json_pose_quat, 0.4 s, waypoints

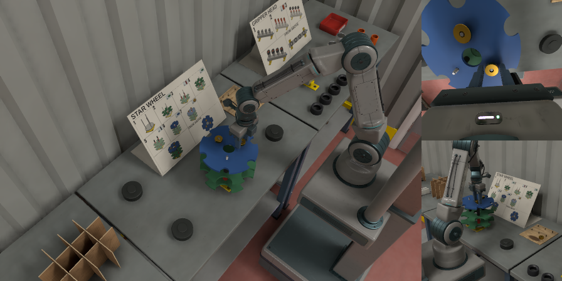R 431 246 205, 0 0 -100, -2 -100 0, 36. Base. Camera -12 969 1308, 38 -47 -80, -76 -65 1
{"arm": {"position": [0.431, 0.246, 0.205], "rotation": [0.000, 1.000, -0.009, 0.002], "gripper": 0.036}, "base": [0.000, 0.000, 0.000]}

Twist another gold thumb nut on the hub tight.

{"arm": {"position": [0.432, 0.246, 0.204], "rotation": [-0.002, 0.899, 0.437, 0.003]}}
